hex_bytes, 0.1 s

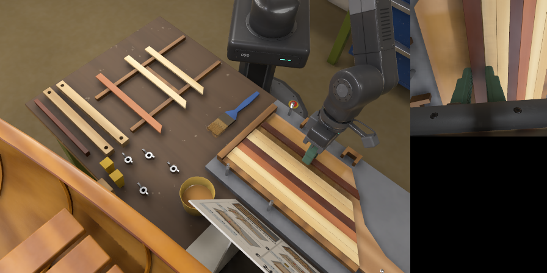R 268 786 433, -16 97 -16, -67 -23 -70, 18. Base. Camera 846, 2 85 53, 100 -2 0

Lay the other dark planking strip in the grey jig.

800800800800800800FFF800800800
